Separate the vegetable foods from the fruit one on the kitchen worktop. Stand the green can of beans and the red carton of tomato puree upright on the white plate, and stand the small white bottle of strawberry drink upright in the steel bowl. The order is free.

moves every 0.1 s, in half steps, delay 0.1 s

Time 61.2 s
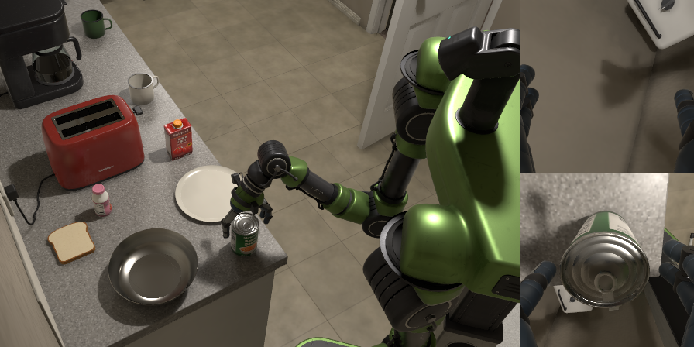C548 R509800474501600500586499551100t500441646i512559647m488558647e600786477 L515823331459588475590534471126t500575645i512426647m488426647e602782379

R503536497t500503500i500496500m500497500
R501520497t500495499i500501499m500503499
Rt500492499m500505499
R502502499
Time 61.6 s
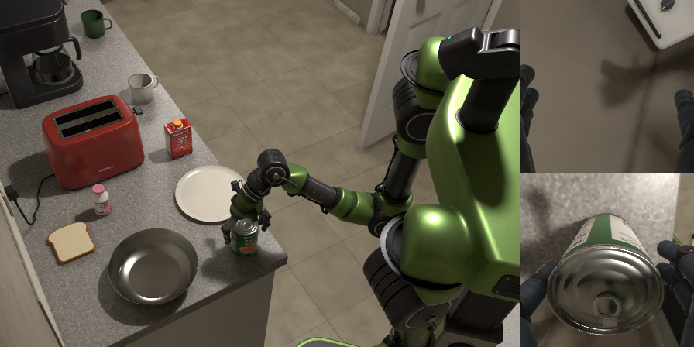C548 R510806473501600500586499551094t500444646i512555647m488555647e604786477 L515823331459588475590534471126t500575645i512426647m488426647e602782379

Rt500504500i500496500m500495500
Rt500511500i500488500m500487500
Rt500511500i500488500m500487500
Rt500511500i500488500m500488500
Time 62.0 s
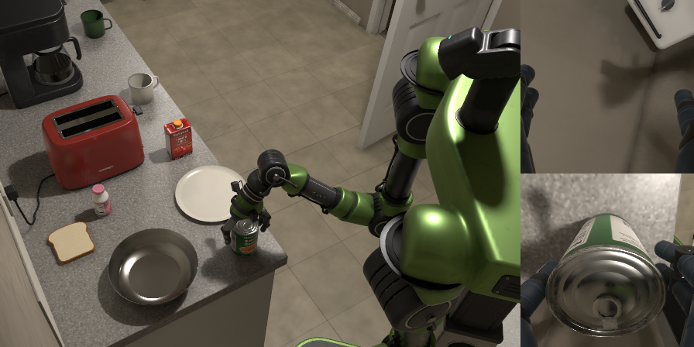C548 R510806473501600500586499551082t500450646i512549647m488548646e604786477 L515823331459588475590534471126t500575645i512426647m488426647e602782379

Rt500510500i500495500m500495500
Rt500499500i500495500m500495500
Rt500504500
Rt500516498i500488499m500487499
Rt500527495i500481497m500480497
Rt500529494i500479497m500478497
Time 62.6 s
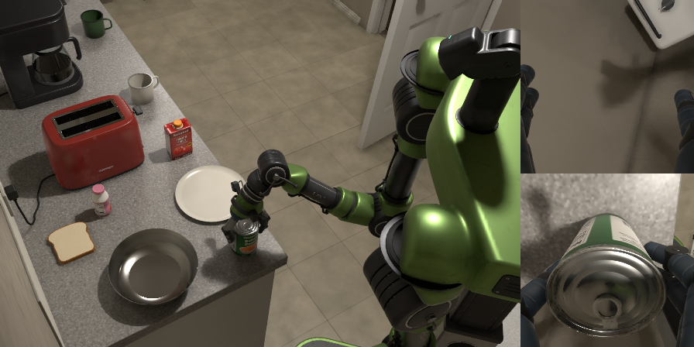C548 R510806473501600500586499551068t500456646i512541647m488541647e604786477 L515823331459588475590534471126t500575645i512426647m488426647e602782379

Rt500530493i500477496m500476495
Rt500529494
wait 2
R502494499
R502490499
R502484499
R502478499
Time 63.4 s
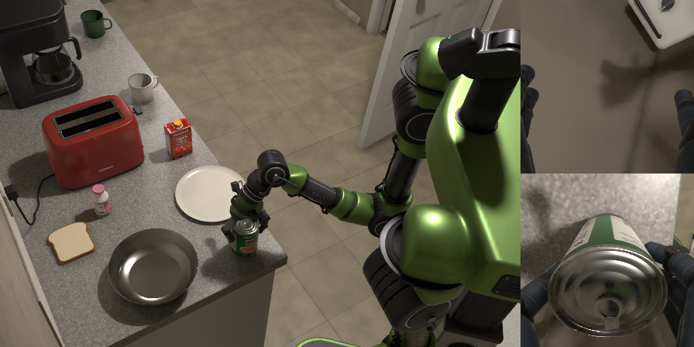C548 R510806473501600500586499551067t500457645i512541646m488541646e604786477 L515823331459588475590534471126t500575645i512426647m488426647e602782379

R502472499
R501466502
R499462504
R496462508
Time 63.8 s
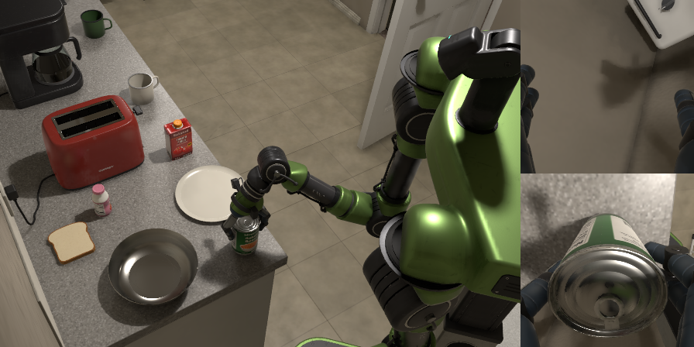C548 R509802473501600500586499551067t500457645i512541646m488541646e601786477 L515823331459588475590534471126t500575645i512426647m488426647e602782379

R494462515
R490464520
R485464530
R481468538
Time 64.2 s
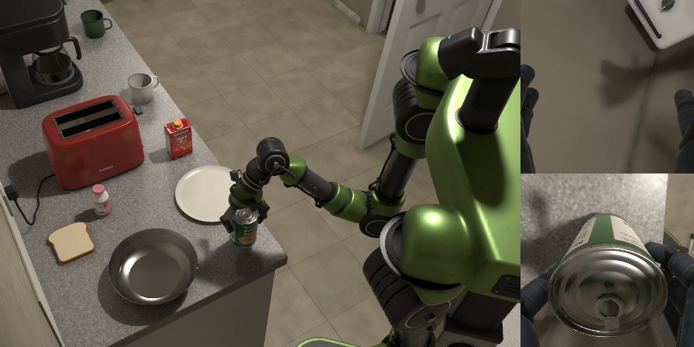C548 R508796475501600500586499551067t500457645i512541646m488541646e598786478 L515823331459588475590534471126t500575645i512426647m488426647e602782379

R476472548
R473478551
R471484556
R467488560
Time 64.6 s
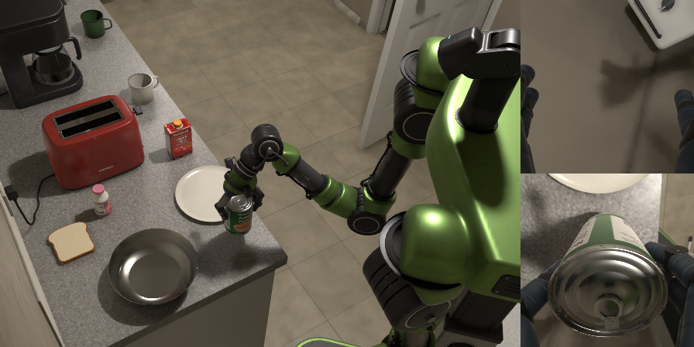C548 R504792483501600500586499551067t500457645i512541646m488541646e590785479 L515823331459588475590534471126t500575645i512426647m488426647e602782379

R465494565
R463500565
R465508565
R469514563
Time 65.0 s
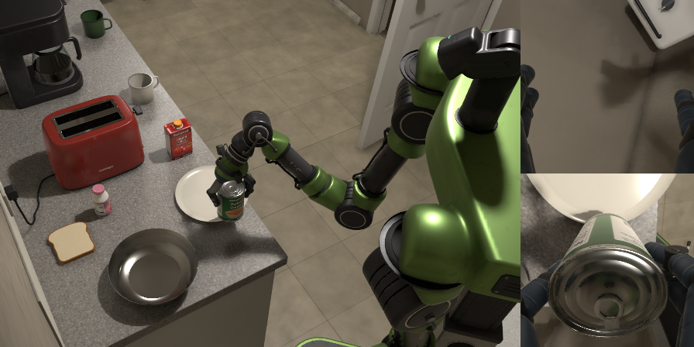C548 R497792495501600499586499551067t500457645i512541646m488541646e581784484 L515823331459588475590534471126t500575645i512426647m488426647e602782379

R472520556
R477524550
R483526537
R487524530
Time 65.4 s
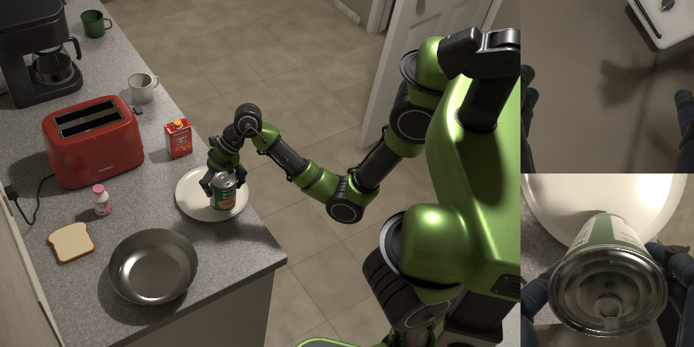C548 R493795504501600499586499551067t500457645i512541646m488541646e578783486 L515823331459588475590534471126t500575645i512426647m488426647e602782379

R490522520
R494520515
R497520509
R499518504
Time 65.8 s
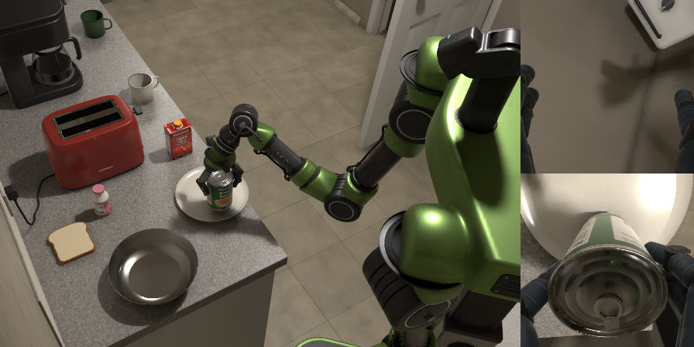C548 R490800508501600499586499551067t500457645i512541646m488541646e578782487 L515823331459588475590534471126t500575645i512426647m488426647e602782379

R501514502
R502510499
R502508499
R502506499
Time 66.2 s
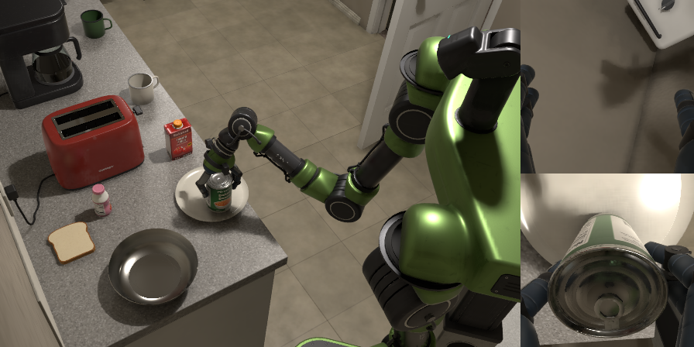C548 R490804509501600500586499551067t500457645i512541646m488541646e579783487 L515823331459588475590534471126t500575645i512426647m488426647e602782379

hold
hold
R502500499t500522496i500482497m500481497
Rt500507500i500494500m500494500
Rt500499500i500501500m500501500
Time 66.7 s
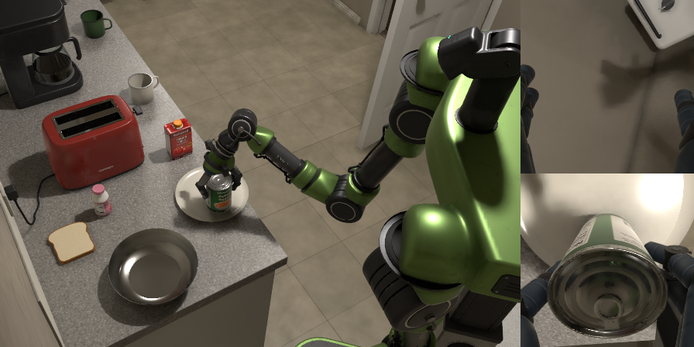C548 R490804509501600500586499551068t500456645i512541646m488541646e579783487 L515823331459588475590534471126t500575645i512426647m488426647e602782379

Rt500498500i500502500m500502500
Rt500497500i500503500m500503500
Rt500497500i500504500m500504500
Rt500489500i500512500m500512500
hold
Ri500508500m500508500
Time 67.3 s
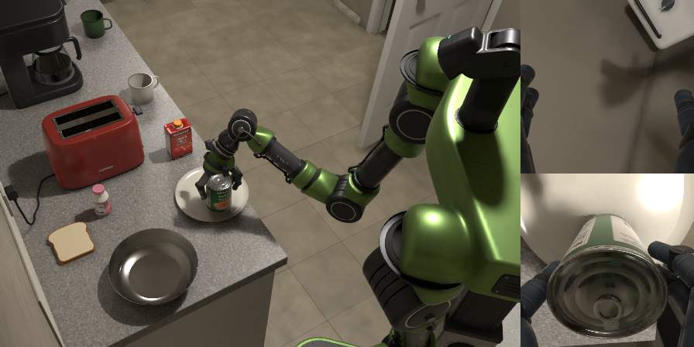C548 R490805509501600500586499551086t500447645i512551647m488551647e579783487 L515823331459588475590534471126t500575645i512426647m488426647e602782379

hold
hold
hold
R502492499
R502484499i500501500m500501500
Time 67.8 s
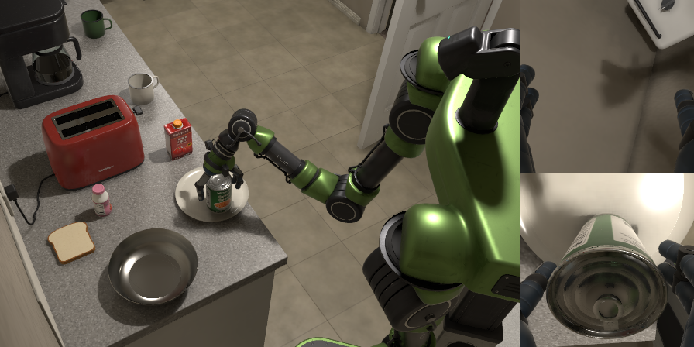C548 R490805509501600500586499551096t500443645i512555647m488556647e579783487 L515823331459588475590534471126t500575645i512426647m488426647e602782379

R502470499
R502460499t500499500i500501500
R501450502
R497442505t500499500i500501500m500501500
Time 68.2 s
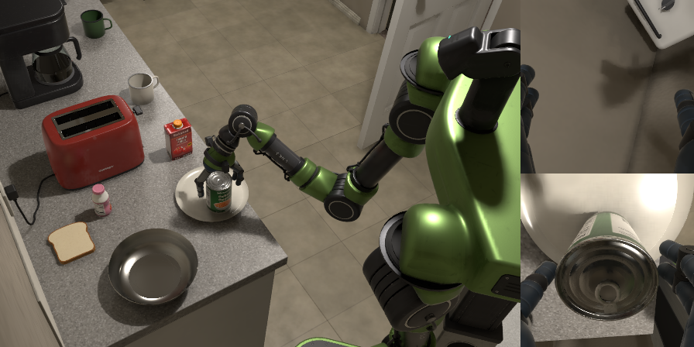C548 R490800509501600500586499551097t500443645i512556647m488556647e578782488 L515823331459588475590534471126t500575645i512426647m488426647e602782379

R492438509
R487434513t500499500i500502500m500502500
R486434520i500501500
R482434529t500498500i500501500
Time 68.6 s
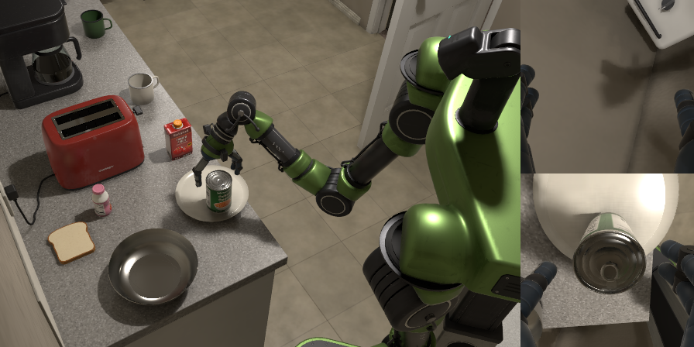C548 R488789511501600500586499551099t500442645i512557647m488557647e572780490 L515823331459588475590534471126t500575645i512426647m488426647e602782379

R476440540
R468448549i500502500m500501500
R462456562
R457462572t500499500m500502500
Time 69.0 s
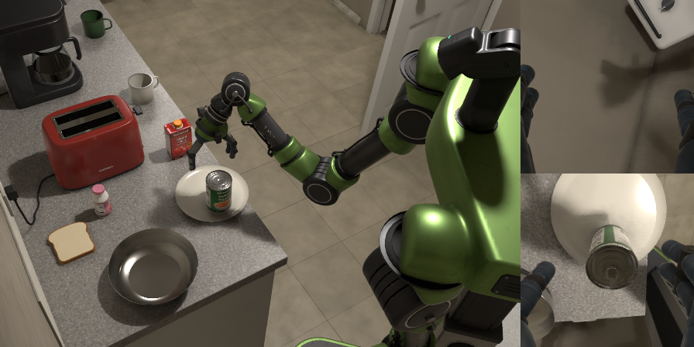C548 R484780518501600500586499551101t500440645i512558647m488558647e563776496 L515823331459588475590534471126t500575645i512426647m488426647e602782379

R453466579m500501500
R450472582t500499500i500501500m500501500
R449480587t500499500
R448488589t500499500i500501500m500501500
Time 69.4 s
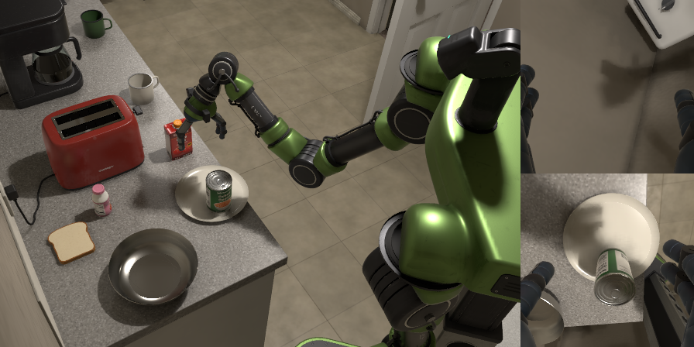C548 R475774531501600499586499551103t500439645i512559647m488559647e554769504 L515823331459588475590534471126t500575645i512426647m488426647e602782379

R445498593t500499500
R442504591t500499500i500501500m500502500
R443510587t500499500
R447514579t500499500i500502499
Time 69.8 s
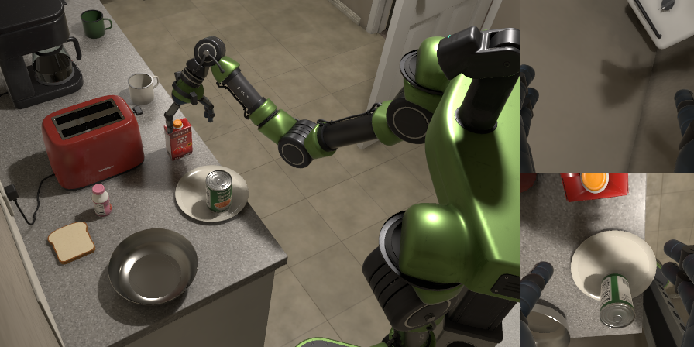C548 R465774547502600499586499551105t500438645i512560647m488561647e546759513 L515823331459588475590534471126t500575645i512426647m488426647e602782379

R456518563
R468520549i500501500
R479518530
R487516517t500499500
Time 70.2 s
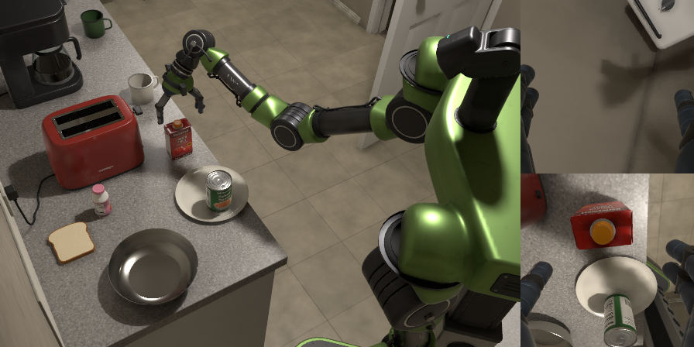C548 R458778558502600499586499551107t500438645i512562646m488561647e541750520 L515823331459588475590534471126t500575645i512426647m488426647e602782379

R492512507
R494510502
hold
hold
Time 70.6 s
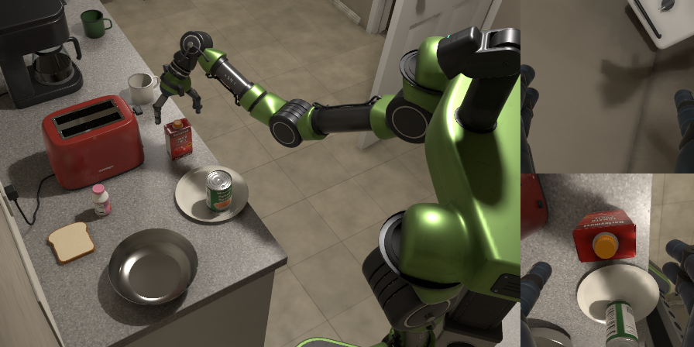C548 R456780560501600499586499551108t500437645i512562647m488561647e540748521 L515823331459588475590534471126t500575645i512426647m488426647e602782379

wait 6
R503500497
R503504497
R501514497
R501522497t500501500
